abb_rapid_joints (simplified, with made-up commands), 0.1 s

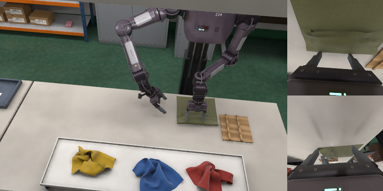R joints 46 66 -90 94 -36 20 21, 370 -214 861, 0 66 -75, -100 -1 0, 110. L joints 3 -6 -44 82 46 -67 -1, 451 -22 841, 35 0 -94, -1 100 0, 86. Torso joints 866. Base. Camera 1524 -283 2130, -69 -4 -72, -9 100 3
T_ROB_R: MoveAbsJ [46.0,66.3,-89.8,94.1,-35.5,19.6,20.5], v10, fine, tool0;
T_ROB_R: g_MoveTo 110.0;
T_ROB_L: MoveAbsJ [2.9,-6.2,-44.3,81.8,45.7,-66.6,-0.7], v10, fine, tool0;
T_ROB_L: g_MoveTo 86.3;
Set_torso [865.8];
Set_base [0.0,0.0,0.0];

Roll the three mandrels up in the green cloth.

T_ROB_R: MoveAbsJ [46.2,67.1,-89.8,98.1,-36.2,14.3,22.2], v200, fine, tool0;
T_ROB_L: MoveAbsJ [4.1,-2.9,-47.8,86.7,49.4,-71.7,-3.4], v200, fine, tool0;
T_ROB_L: g_MoveTo 83.3;
Set_base [0.1,0.0,0.0];
